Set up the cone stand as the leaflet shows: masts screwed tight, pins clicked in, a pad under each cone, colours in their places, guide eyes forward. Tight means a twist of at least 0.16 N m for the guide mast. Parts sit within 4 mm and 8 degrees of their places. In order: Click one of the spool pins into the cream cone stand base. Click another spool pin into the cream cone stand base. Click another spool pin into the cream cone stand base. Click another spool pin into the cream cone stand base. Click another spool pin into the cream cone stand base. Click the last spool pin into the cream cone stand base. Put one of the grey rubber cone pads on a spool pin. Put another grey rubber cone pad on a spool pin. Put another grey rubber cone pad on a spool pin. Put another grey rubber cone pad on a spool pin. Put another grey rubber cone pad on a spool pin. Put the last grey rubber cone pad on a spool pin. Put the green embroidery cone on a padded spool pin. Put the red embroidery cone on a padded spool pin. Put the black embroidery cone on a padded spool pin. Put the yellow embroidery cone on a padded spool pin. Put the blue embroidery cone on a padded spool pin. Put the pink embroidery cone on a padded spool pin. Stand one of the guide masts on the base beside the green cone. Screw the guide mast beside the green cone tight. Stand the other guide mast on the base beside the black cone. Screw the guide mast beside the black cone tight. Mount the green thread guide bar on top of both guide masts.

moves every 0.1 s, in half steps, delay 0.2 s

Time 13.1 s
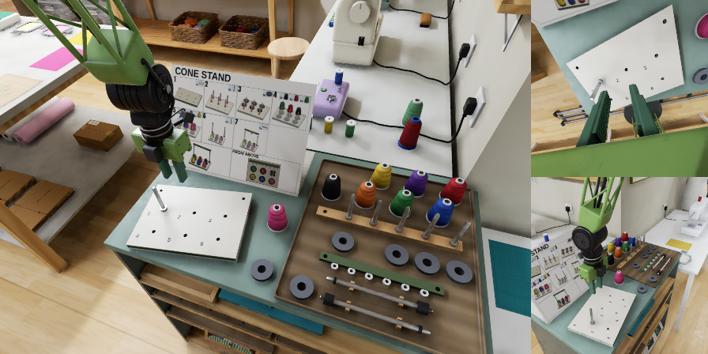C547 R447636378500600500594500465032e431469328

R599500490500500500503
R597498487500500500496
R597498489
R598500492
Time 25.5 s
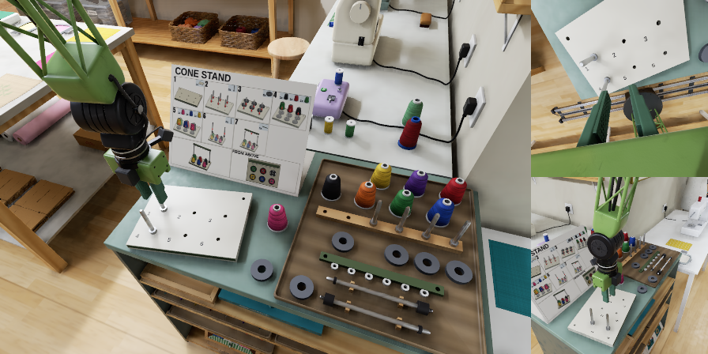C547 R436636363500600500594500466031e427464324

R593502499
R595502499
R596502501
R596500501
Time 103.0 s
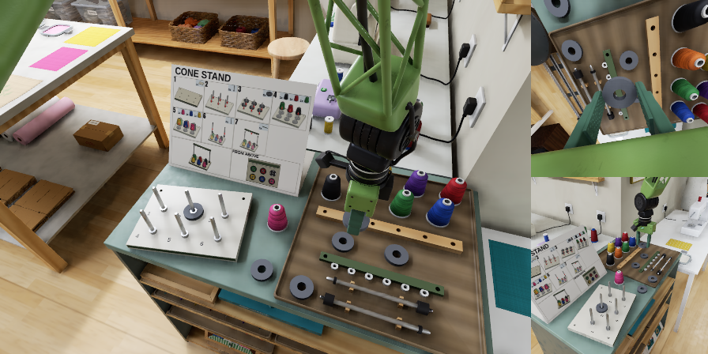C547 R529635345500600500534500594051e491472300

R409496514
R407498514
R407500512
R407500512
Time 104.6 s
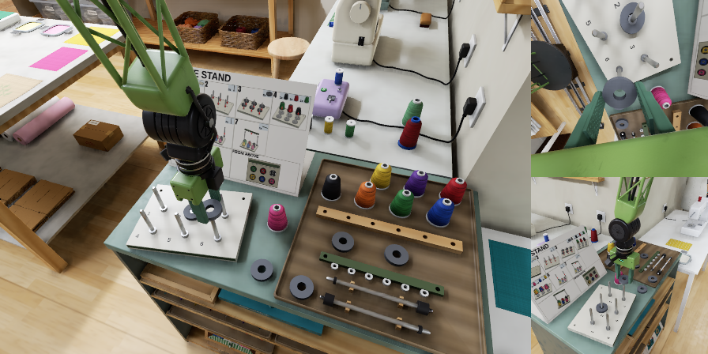C547 R460641355500600499534501594051e448470322

R498570500
R500560500
R500544500
R500530500
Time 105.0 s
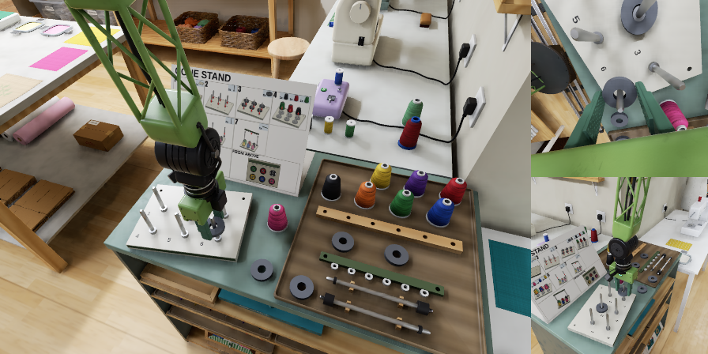C547 R460657356500600499534501594051e451483331

R500514500
hold
hold
hold
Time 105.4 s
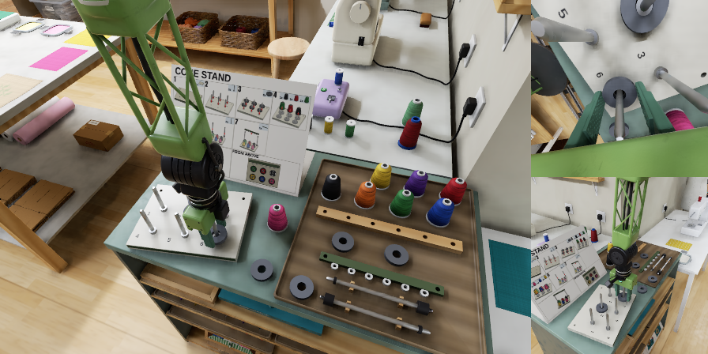C547 R460663356500600499534500594051e452486333

R500500498
hold
R502502498
hold
R500506500
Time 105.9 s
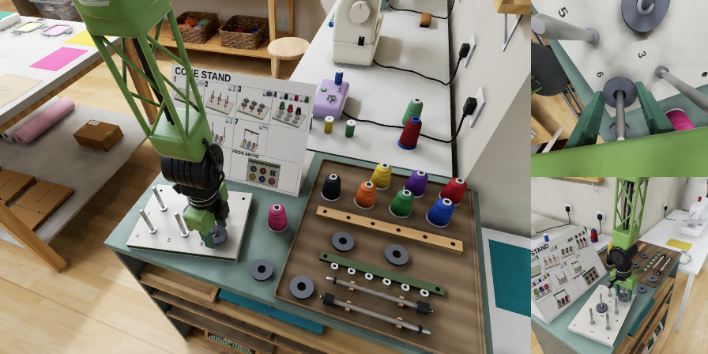C547 R460663356500600499534500594051e452486333

R498508500
R500508500
R500506500
R500506500
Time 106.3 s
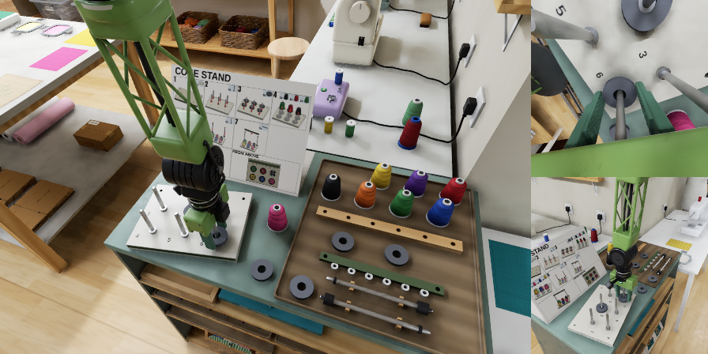C547 R460665355500600499534501594051e453488334

R500506500
R500506498
R500506498
R500508500
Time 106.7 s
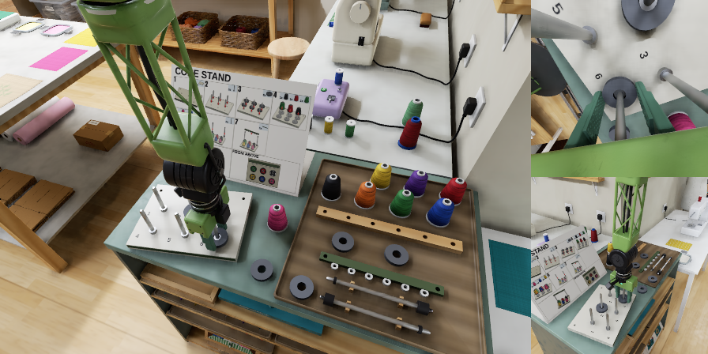C547 R460666355500600499534500594051e453489334

R500508500
R500500500
hold
hold
hold
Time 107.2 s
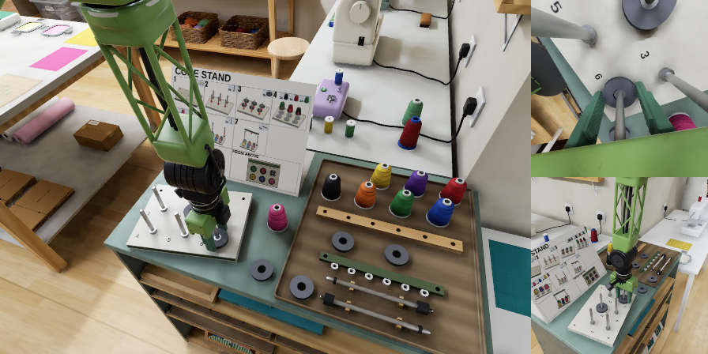C547 R460666355500600499534500594051e453489335

hold
hold
R500500500500500500515
R500500500500500500510
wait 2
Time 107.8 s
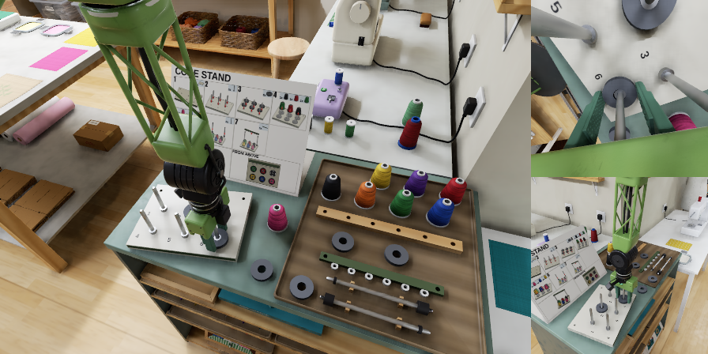C547 R460666355500600499534500594061e453489335

hold
hold
R500488500
R500474500
R500458500502502500500
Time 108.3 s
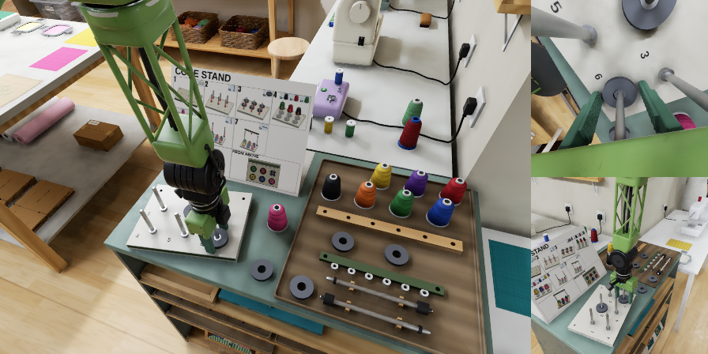C547 R460665355500600499534501594061e453489334

R500446500
R502432500
R502418498
R504414499
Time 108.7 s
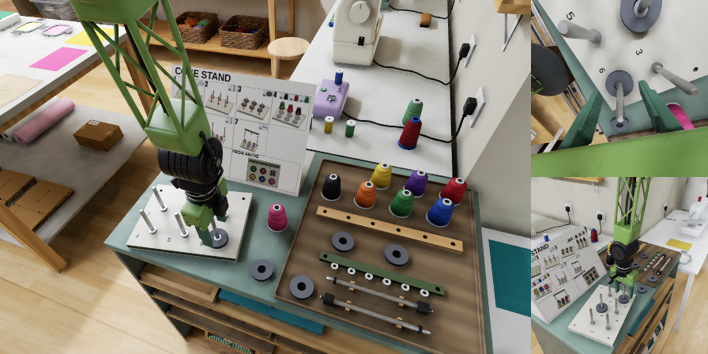C547 R460654355500600500535500594061e451479328

R509418498
R530442495
R555468492
R577490493
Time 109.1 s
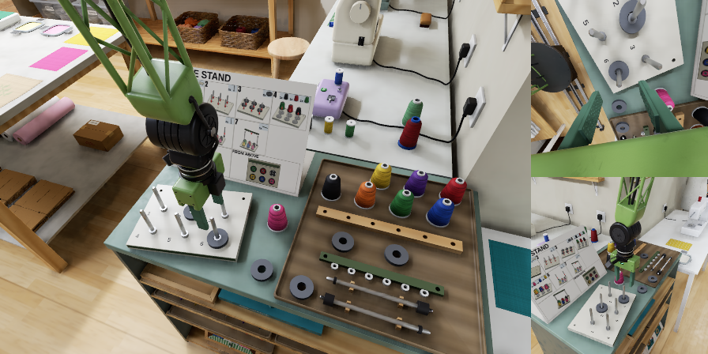C547 R463638355500600500535500594061e450465318

R588500493500500500504
R591504490
R592504490
R593504488500500500497
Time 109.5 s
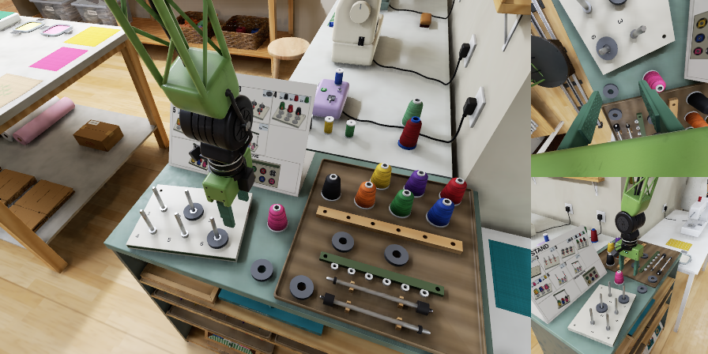C547 R483637353500600500535500594065e462466313

R595502489
R593504488
R590504492
R591504490
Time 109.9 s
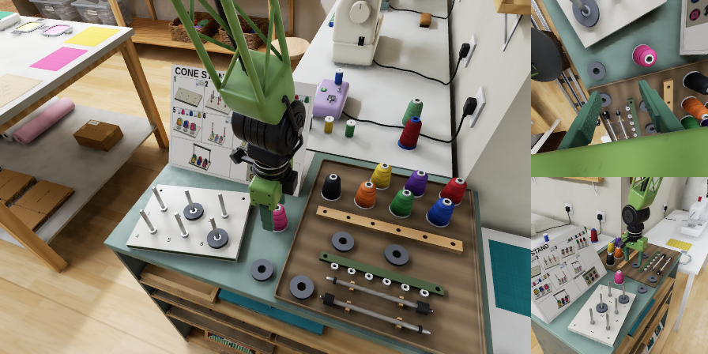C547 R503637350499600500535500594062e475469308

R593504486
R593500486
R593500488500500498504
R593500488
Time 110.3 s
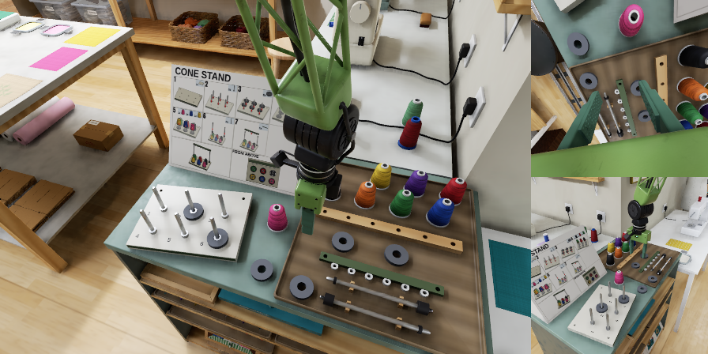C547 R523638348499600500535500594062e487473303

R593502488
R592504490
R592504490
R591506490
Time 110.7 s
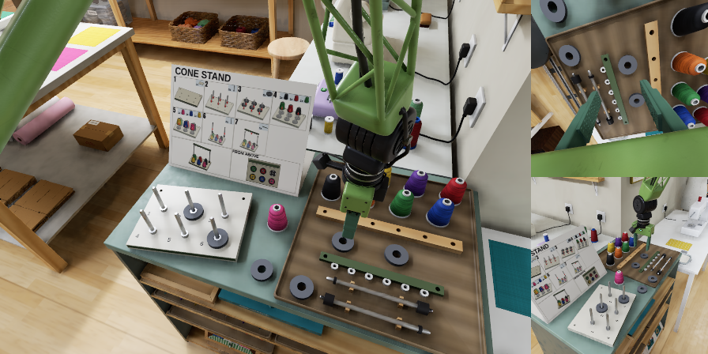C547 R540638346500600500535500594066e498478299

R589506489
R580514490500500500503
R567528493500500500503
R544554498500500498503
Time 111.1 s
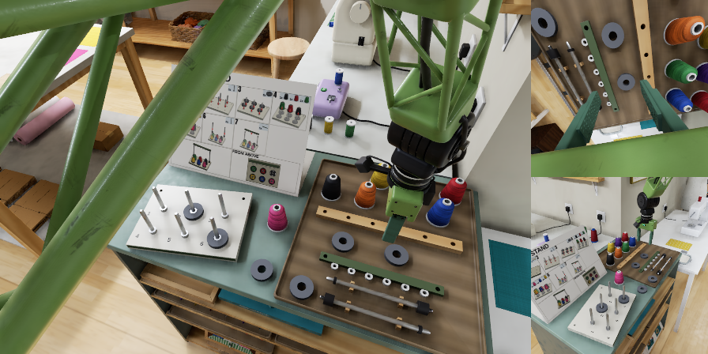C547 R559640343499600500535500594066e509485295

R518578500500500498495
R505588503
R502586502
R500574500
